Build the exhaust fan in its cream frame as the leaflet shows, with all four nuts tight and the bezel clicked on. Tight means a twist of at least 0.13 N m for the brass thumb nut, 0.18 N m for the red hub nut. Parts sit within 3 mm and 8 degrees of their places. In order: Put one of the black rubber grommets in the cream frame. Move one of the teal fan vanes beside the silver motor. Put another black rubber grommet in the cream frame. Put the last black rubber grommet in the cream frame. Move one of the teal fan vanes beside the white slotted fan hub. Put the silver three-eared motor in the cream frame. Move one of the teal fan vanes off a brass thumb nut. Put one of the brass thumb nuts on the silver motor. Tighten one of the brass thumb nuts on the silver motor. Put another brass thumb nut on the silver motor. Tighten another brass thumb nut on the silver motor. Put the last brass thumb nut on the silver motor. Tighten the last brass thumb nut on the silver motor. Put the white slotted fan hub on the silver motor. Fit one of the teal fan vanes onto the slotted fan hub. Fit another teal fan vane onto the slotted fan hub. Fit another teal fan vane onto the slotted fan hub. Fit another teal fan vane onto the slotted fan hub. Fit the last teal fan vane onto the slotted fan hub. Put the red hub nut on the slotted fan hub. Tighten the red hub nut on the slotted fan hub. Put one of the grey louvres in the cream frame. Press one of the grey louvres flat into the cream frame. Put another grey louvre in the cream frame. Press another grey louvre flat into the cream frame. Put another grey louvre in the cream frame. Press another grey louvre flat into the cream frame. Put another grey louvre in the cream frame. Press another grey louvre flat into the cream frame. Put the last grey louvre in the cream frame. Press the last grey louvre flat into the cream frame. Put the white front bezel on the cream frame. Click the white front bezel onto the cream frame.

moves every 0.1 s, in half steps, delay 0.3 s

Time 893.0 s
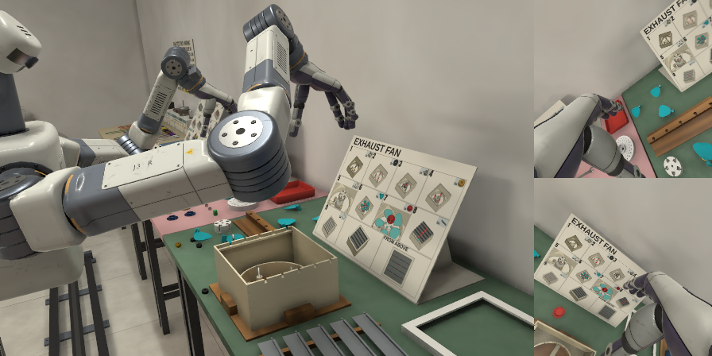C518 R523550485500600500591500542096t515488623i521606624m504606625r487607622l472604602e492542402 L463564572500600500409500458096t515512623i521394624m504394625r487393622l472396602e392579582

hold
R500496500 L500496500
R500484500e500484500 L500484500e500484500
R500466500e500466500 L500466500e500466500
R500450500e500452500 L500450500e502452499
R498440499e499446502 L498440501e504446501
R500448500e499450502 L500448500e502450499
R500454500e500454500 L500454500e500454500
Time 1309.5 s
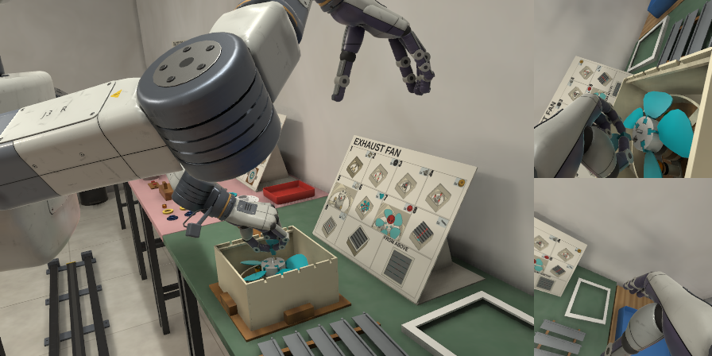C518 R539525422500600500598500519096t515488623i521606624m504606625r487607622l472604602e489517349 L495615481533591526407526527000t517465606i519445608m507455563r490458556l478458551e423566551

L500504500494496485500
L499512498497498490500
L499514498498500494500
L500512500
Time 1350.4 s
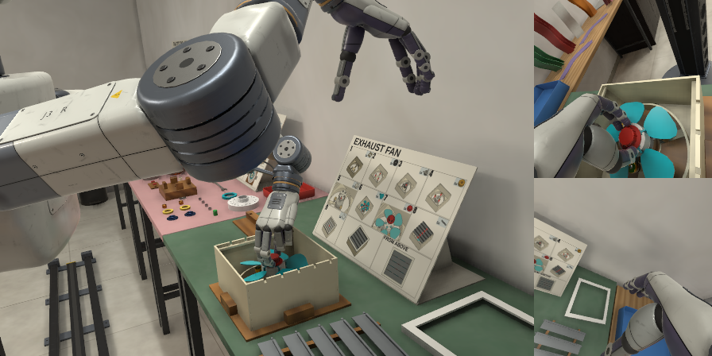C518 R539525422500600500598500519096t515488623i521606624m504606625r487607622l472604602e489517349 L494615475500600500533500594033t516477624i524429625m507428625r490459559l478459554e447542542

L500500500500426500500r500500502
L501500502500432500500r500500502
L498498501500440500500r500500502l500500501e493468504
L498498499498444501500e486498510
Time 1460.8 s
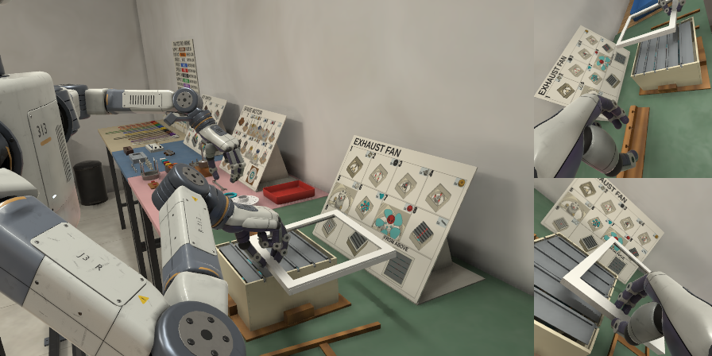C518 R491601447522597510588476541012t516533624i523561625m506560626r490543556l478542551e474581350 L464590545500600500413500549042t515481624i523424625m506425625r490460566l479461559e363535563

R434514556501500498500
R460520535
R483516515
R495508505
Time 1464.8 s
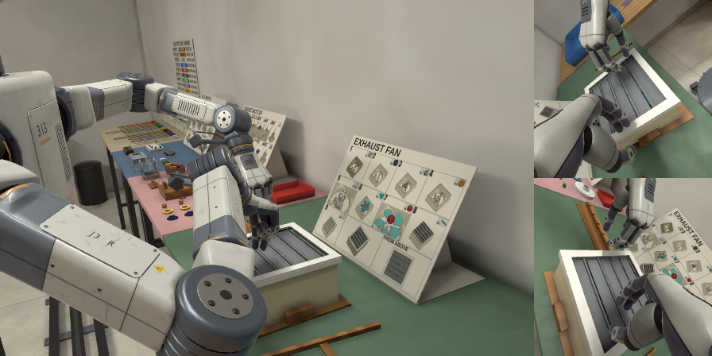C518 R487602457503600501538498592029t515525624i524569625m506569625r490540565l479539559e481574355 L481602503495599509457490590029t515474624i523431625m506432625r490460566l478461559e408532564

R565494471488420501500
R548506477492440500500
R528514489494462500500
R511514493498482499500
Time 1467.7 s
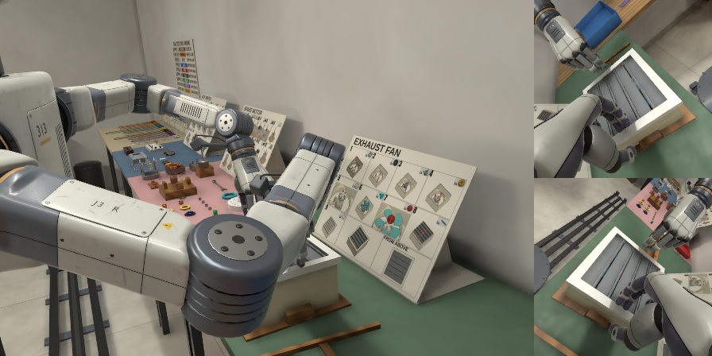C518 R505603449504599491459510590029t515525624i523569626m507569626r490540566l479539559e487561358 L482603502496600509459490591029t515475624i524431625m506431625r490460566l478461559e410533563

R524454442502534501500t500480500i500520500m500519500 L480452557498478499500t500520500i500481500m500481500
R532466417504548501500i500514500 L467464581495466497500m500487500
R540474401504558501500 L459468597495460497500
R542476398506560500500e462484394 L458470602495458497500
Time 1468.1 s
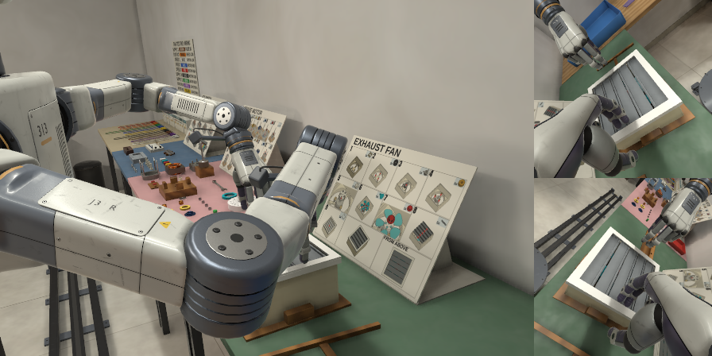C518 R507598445503600491465510593050t515515625i524580625m507579625r490540566l479539559e487559355 L481598505496600508455491589052t515486624i524420625m506419626r490460566l478461559e407532564

R543476396506562500500 L459472604495458497500
R543476396506562498500 L461472603495458495500
R541476396504560499500 L460472599497460495500
R542476398504560499500 L464476592497462497500
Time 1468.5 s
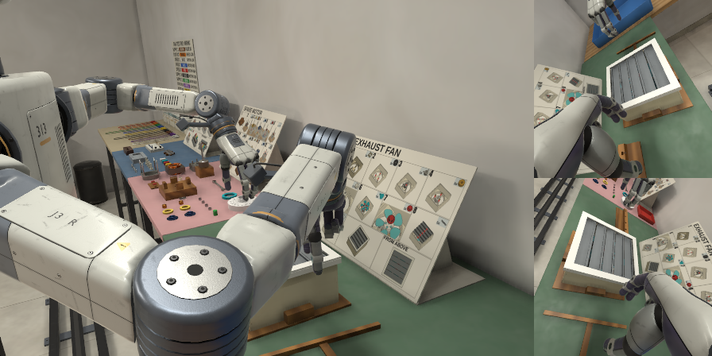C518 R514593427500600494503506600070t515504624i524589625m507589626r490540566l479539559e482557336 L473592524497600504433495574070t515496624i524411625m506411625r490460566l478461559e386532567

R540478401504558499500 L474498567498472499500
R538482408503554497500 L485518539500484500500
R528500433503538497500e472490470 L495520514500494500500e489508497
R517518463502522499500e477496477
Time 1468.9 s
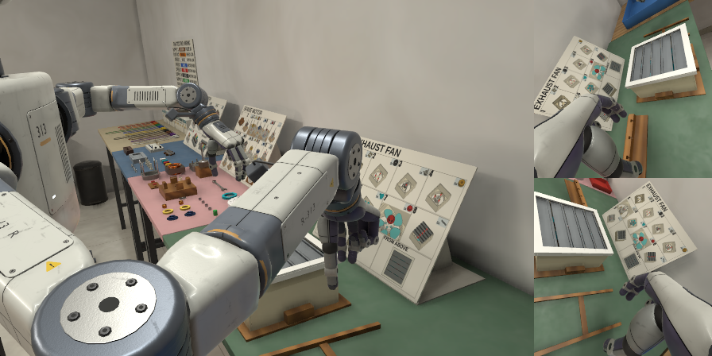C518 R523588407499600498543503590070t515504624i524589625m507589626r490540566l479539559e472553319 L466587542500600500415500553071t515496624i524411625m506411625r490460566l478461559e367534564

R506522484500510500500e489498488
hold
hold
L500500500
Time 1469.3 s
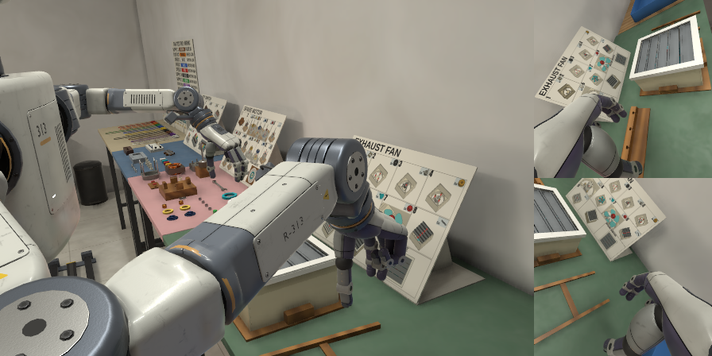C518 R527589395499600500563500578070t515504624i524589625m507589626r490540566l479539559e465551310 L465589545500600499413500549071t515496624i524411625m506411625r490460566l478461559e364535563

hold
hold
hold
hold
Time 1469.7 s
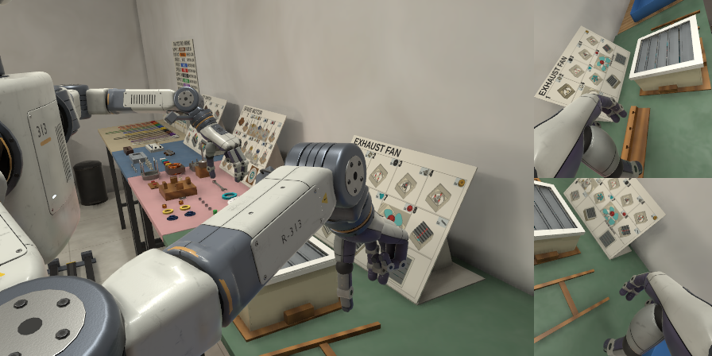C518 R528589395500600500564500577070t515504624i524589625m507589626r490540566l479539559e465551310 L464589545500600500413500549071t515496624i524411625m506411625r490460566l478461559e364535563

hold
hold
hold
hold
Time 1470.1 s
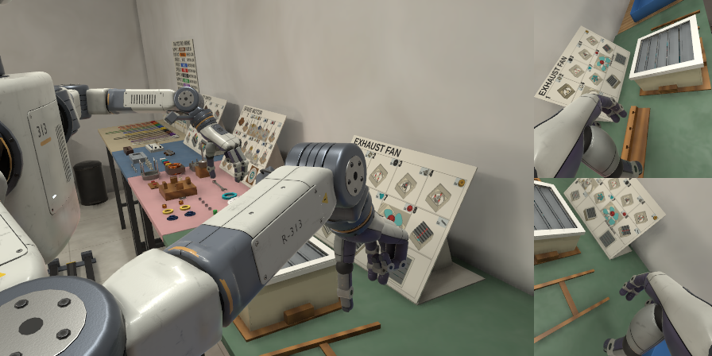C518 R528589395500600500564501577070t515504624i524589625m507589626r490540566l479539559e465551310 L465590546500600500413500549071t515496624i524411625m506411625r490460566l478461559e364535563

done
